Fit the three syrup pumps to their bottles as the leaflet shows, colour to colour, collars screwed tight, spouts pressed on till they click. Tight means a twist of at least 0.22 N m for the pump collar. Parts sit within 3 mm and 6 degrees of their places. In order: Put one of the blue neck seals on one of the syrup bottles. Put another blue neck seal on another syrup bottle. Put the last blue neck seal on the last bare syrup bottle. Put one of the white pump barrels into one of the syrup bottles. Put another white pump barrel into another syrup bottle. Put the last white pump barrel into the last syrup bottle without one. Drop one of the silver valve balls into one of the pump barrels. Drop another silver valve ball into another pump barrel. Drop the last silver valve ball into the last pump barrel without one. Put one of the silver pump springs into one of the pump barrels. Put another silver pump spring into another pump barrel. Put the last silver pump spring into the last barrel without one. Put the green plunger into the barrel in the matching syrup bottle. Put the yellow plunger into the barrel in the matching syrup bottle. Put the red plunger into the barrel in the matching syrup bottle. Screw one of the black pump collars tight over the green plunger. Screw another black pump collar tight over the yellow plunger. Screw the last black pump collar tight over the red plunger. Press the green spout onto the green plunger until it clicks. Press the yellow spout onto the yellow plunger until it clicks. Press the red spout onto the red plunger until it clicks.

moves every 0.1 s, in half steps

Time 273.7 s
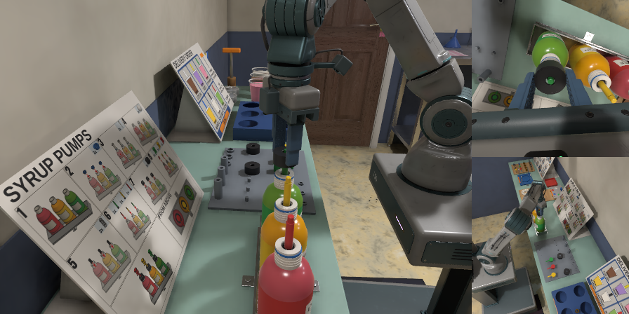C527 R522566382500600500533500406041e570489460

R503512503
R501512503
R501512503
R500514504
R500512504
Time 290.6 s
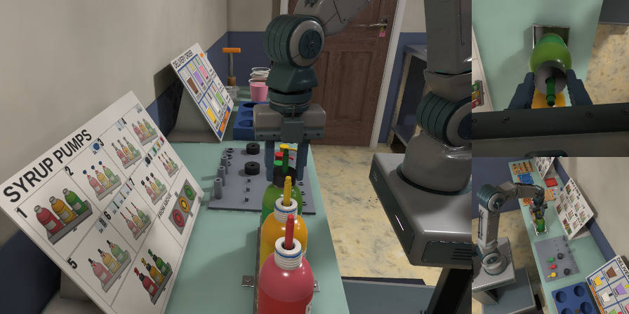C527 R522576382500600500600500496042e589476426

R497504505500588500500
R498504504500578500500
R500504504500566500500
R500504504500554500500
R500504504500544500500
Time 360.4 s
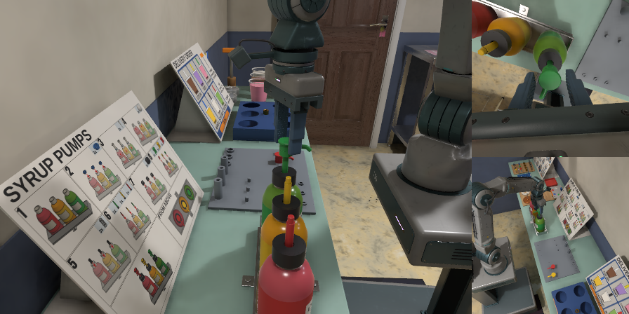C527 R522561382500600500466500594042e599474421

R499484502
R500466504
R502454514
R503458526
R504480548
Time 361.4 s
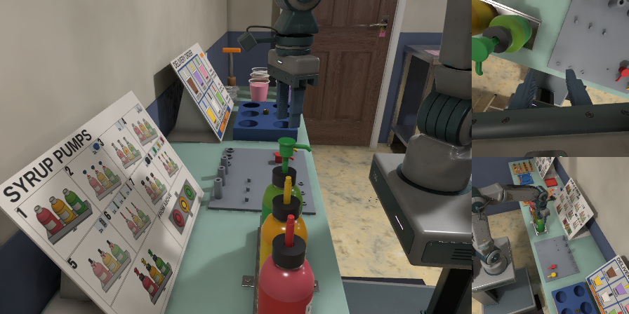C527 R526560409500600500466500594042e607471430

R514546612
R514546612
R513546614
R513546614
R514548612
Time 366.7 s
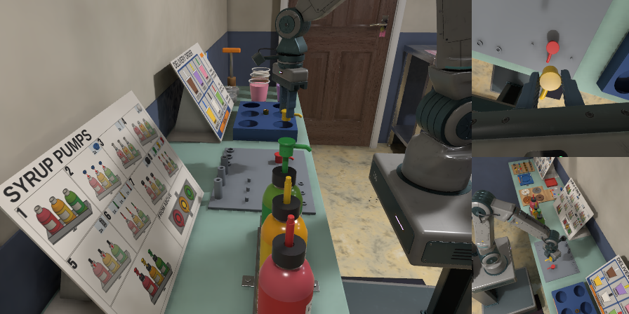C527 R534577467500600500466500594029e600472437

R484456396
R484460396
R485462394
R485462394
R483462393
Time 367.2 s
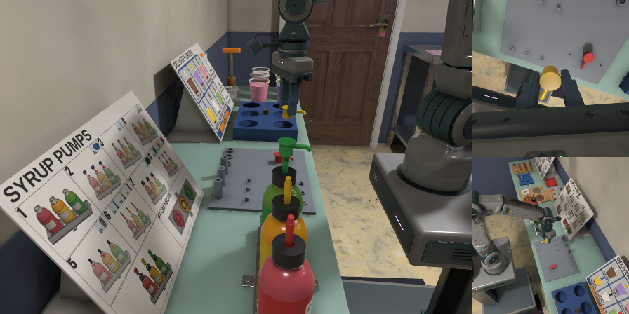C527 R531565439500600501466499594029e610470436

R483464393
R485464394
R485462394
R485462394
R485462394
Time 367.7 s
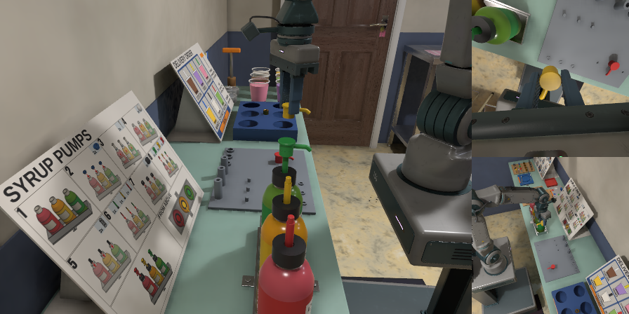C527 R527555412500600501466499594029e610471432

R485462394
R485462394
R485464394
R485464394
R485462394e451520431
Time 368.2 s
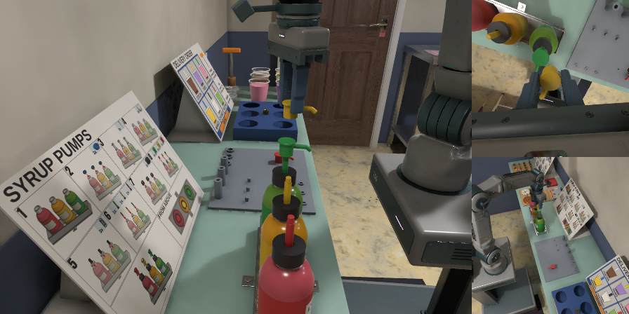C527 R524546387500600501466499594029e603472425

R486464397
R487474404
R489490420
R492520441
R495544463
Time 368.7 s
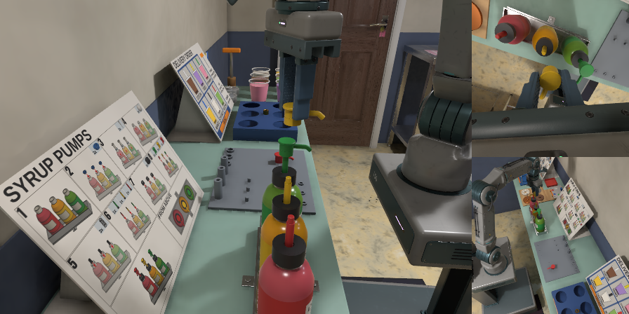C527 R520540361500600501466499594029e595476413

R497550483
R498542495
R501526503
hold
hold
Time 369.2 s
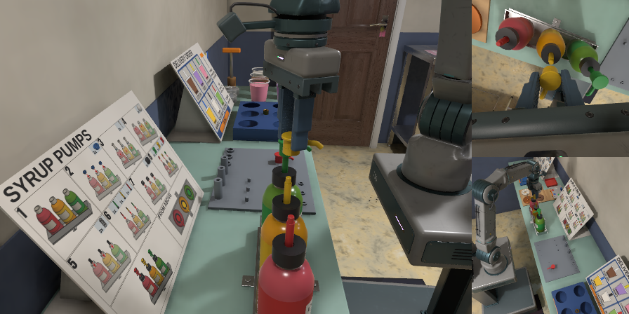C527 R520548358500600500466500594029e593477411

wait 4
R498500504
hold
hold
hold
R502514505
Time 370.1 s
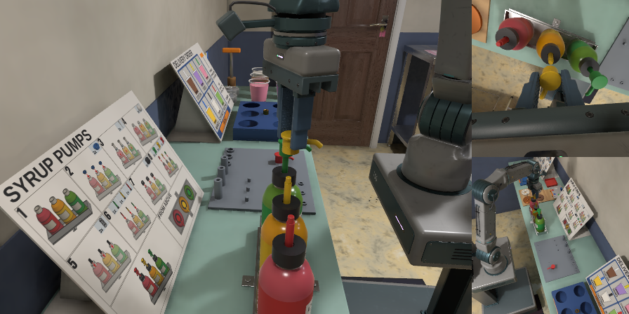C527 R520548358500600500466500594029e593477411

R502528505
R500540504
R500544504
R500540504
R500530504
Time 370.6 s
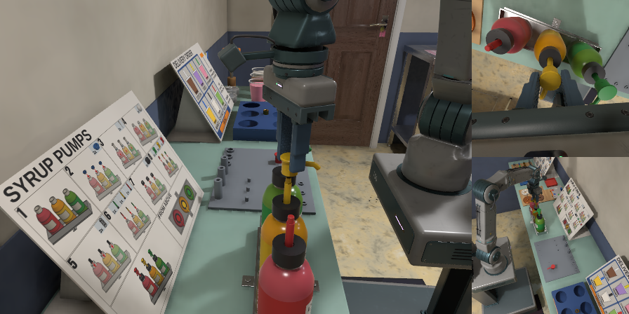C527 R520558359500600500466500594029e592478411

R498522504
R500520504
R500518504
R500514504
hold
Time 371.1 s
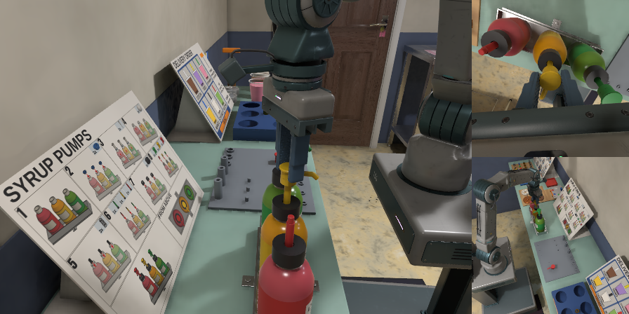C527 R520561359500600500466500594029e592478410

R501508503
hold
hold
R500504504
R500502504500500500515
R500502504500500500513
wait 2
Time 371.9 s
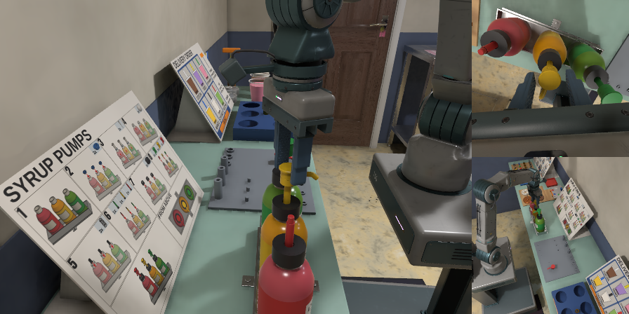C527 R520561359500600500466500594042e592478410

hold
hold
R499484502
R499464502
R501438507
R501422516
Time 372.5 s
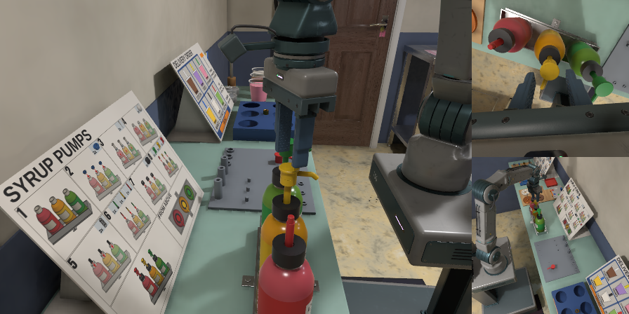C527 R520552359499600500466500594042e593477411

R503420532
R503432550
R506462573
R507492589
R510524602
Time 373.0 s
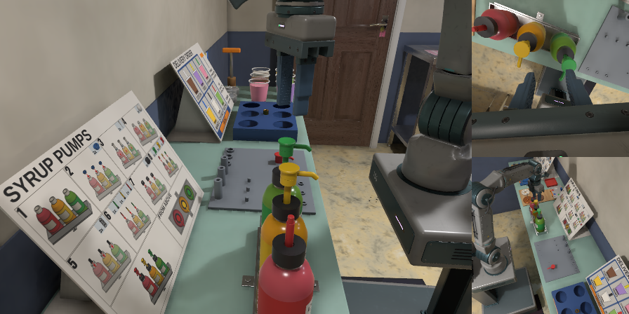C527 R522541375499600500466500594042e599474420

R508542605501498498500
R509552608
R508554605
R510554606500500500500
R508556605
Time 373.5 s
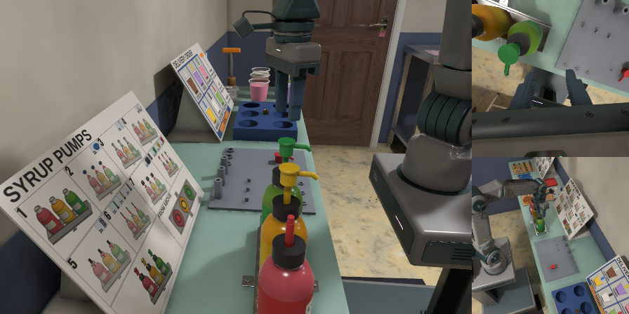C527 R524553398500600500465500594042e606471428

R508556605
R509556604
R510554606500498500500
R510554606
R508556605
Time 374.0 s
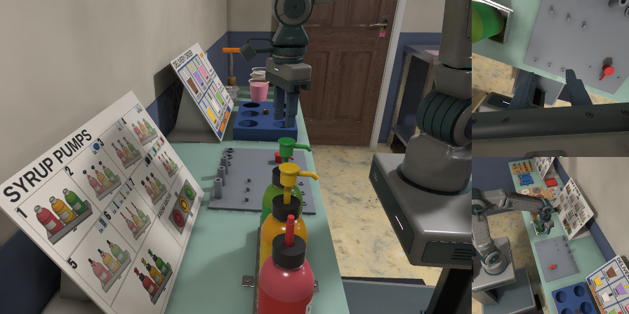C527 R527568427500600499464501593042e607471433

R509556604
R509556604
R510556606
R510556606502498501500e465508495
R509558604
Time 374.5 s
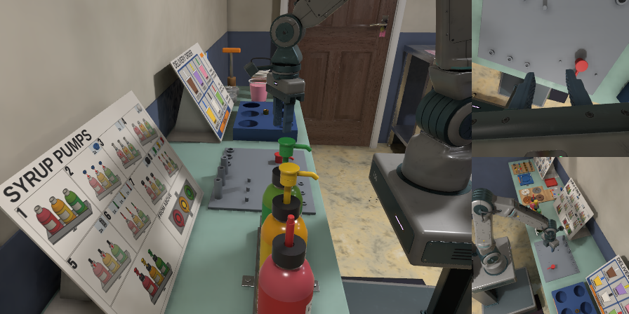C527 R530582453500600500464500593042e599472435

R509562599
R507570594
R507578571
R504582544
R502570521
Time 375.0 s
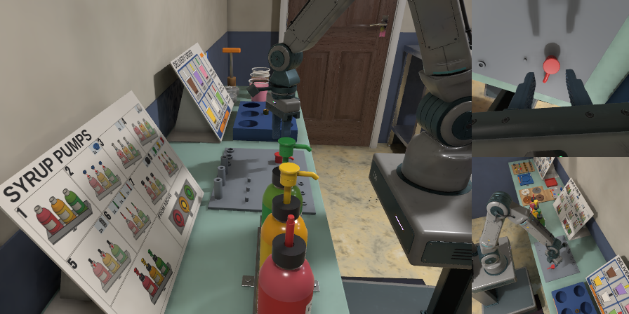C527 R532600470500600500464500593042e582478439

R500550509
R500526504
hold
hold
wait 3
R499506502
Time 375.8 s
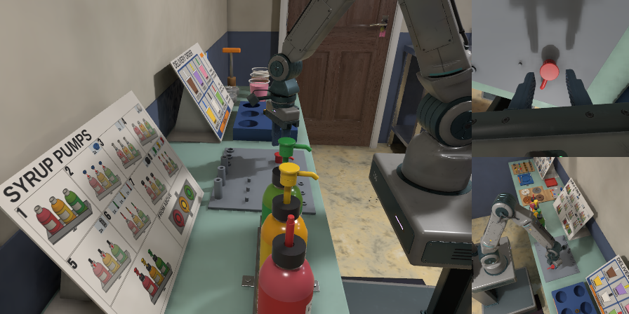C527 R532604470500600500464500593042e578480440

hold
hold
hold
R501514503
R501524503
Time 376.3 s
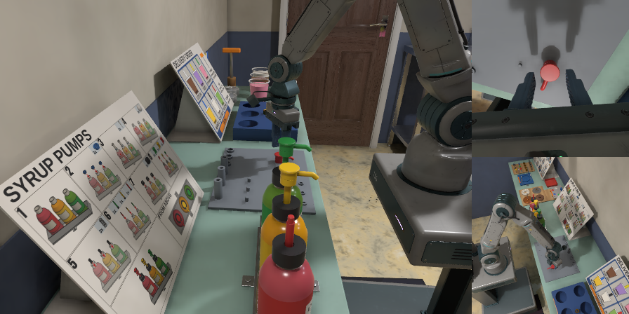C527 R532605470499600500464500593042e577481440

R501528503
R499526502500500500492
R499524502
R499522502
R501514503
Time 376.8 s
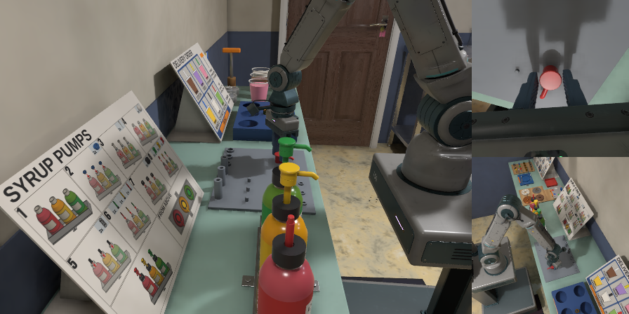C527 R532611470500600500464500593034e573483442

hold
hold
R498504504500500500466
hold
hold
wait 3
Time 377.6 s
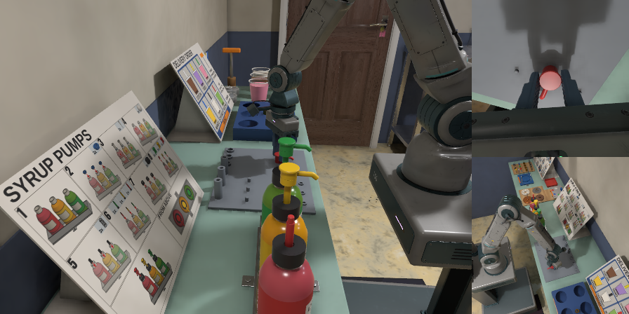C527 R532611470500600500464500593029e573483442

R499486502
R499466502
R500436500
R500416496
R498400486
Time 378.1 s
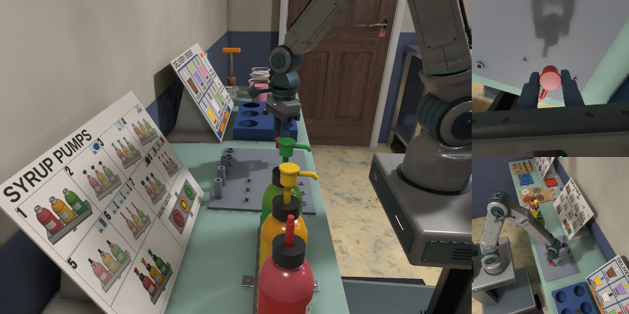C527 R532596469499600500464499593029e582478439

R496394476
R495396463
R495402449
R493410435
R490420422
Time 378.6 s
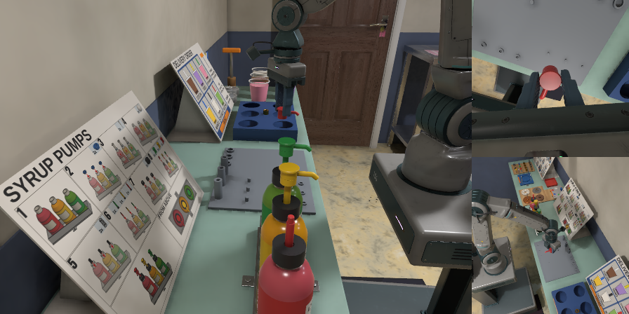C527 R530570456499600501464499593029e603472436

R489434409498502499500
R489444400
R487456395
R487466390
R488472389
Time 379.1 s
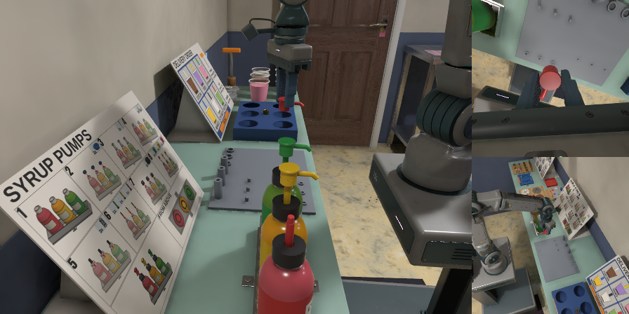C527 R527557429500600501465499594029e611470435

R488476389498500499500
R488476389
R488476389
R489476387
R488476389
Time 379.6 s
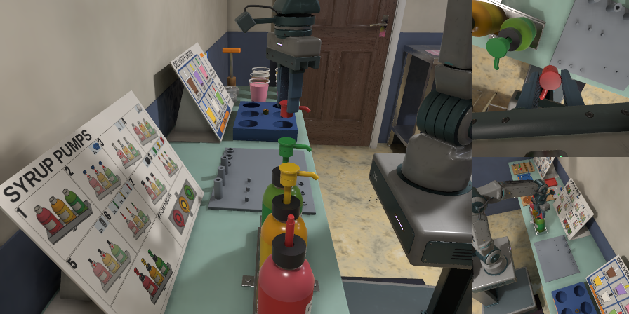C527 R524550400500600501465499594029e608471430

R488476389
R488476389498502499500
R488476389e451520431
R488476389
R489476387
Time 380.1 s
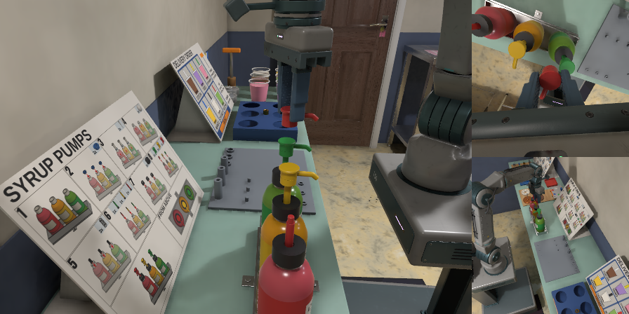C527 R521543371500600500466500594029e599474420

R490476389
R489476391
R489478391
R490486398
R491500410
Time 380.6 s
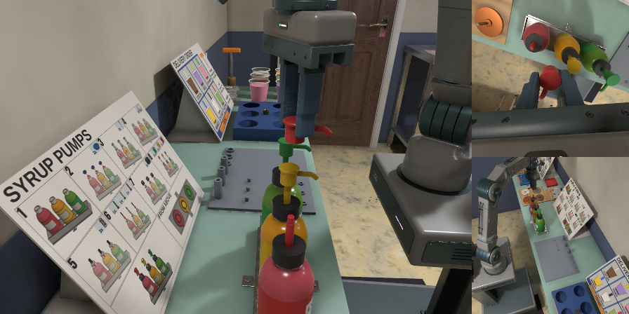C527 R518538343500600501466500594029e588481405

R495526436
R496548461
R499554484
R500544496
R501526503
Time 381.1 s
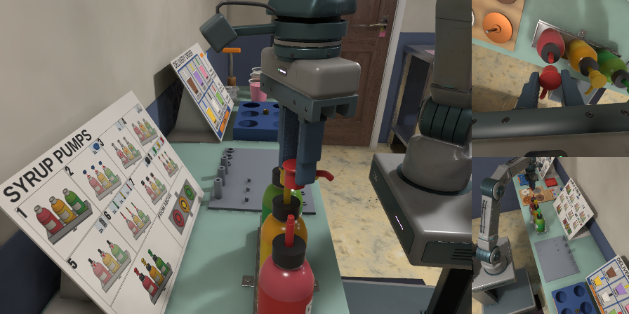C527 R518548335500600500466500594029e584485398

hold
hold
R500502504500502500500
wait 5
R500500504
hold
hold
hold
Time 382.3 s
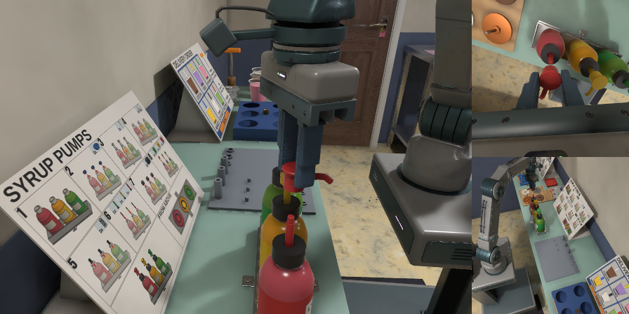C527 R517548335500600500466500594029e584485398

R502514505
R502528505
R502540505
R500544504
R500538504
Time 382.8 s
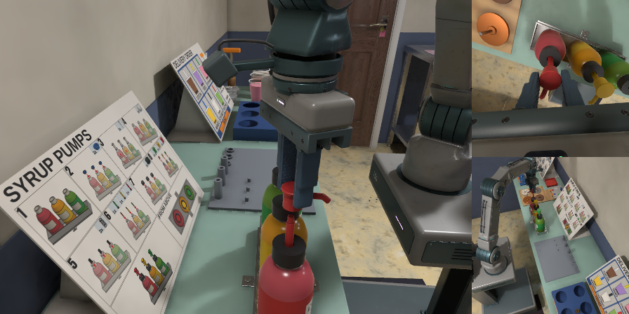C527 R518556335500600500466500594029e584486398

R500530504
R500522504
R500520504
R499516502
R501514503
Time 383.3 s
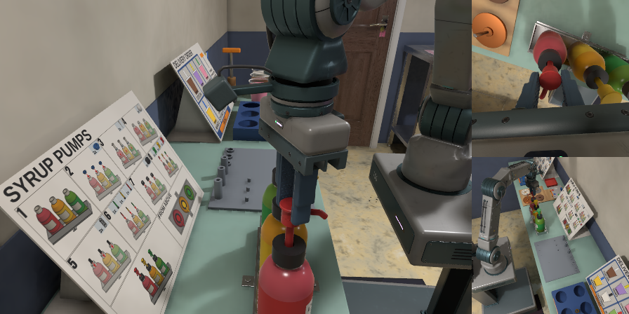C527 R517561335500600500466500594029e584486397

hold
R501508503
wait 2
R501504503
R501502503500500500515
R501502503500500500513
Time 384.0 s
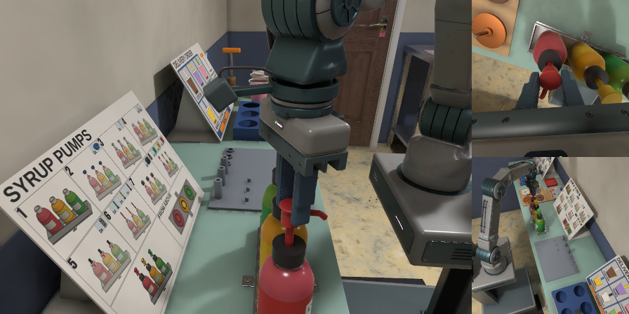C527 R517561335500600500466500594029e584486397

hold
hold
R500500504
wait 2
R500488504
R500470504498500499540
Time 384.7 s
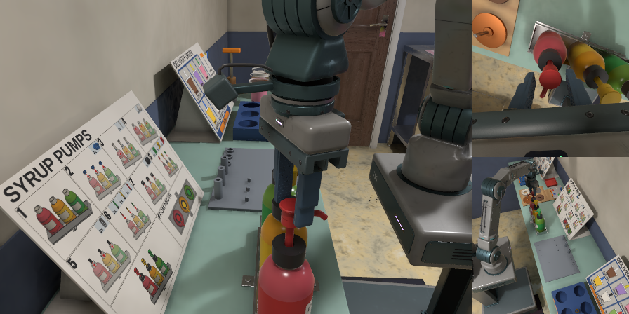C527 R517559335500600500466500594046e584486397

R502448505498500499540
R503432503500500500540
R514418502500500500528
R529412500
R541422501
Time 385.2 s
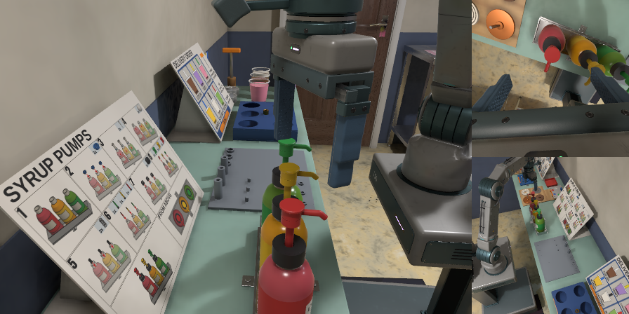C527 R520542335500600500466500594110e586484400

R545440499
R539462501
R530478501
R516490503
hold
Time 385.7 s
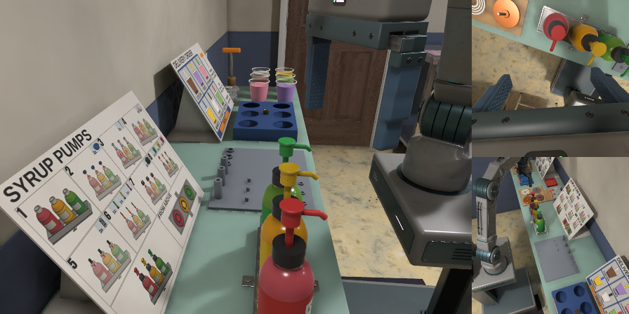C527 R529532334500600500466500594110e591481402

hold
hold
hold
hold
hold
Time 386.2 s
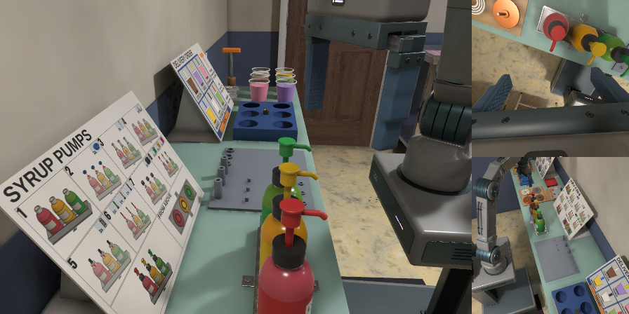C527 R529532334500600500466500594110e591481402

hold
hold
hold
hold
hold
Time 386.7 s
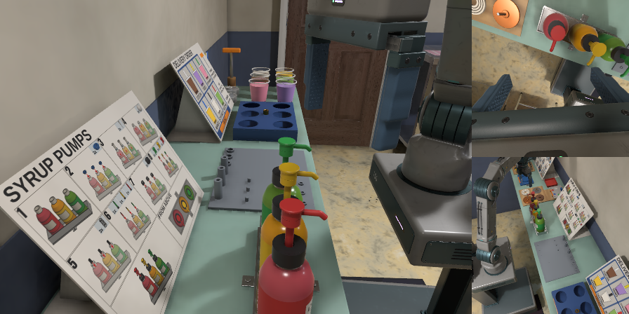C527 R529532334500600500466500594110e591481402

done
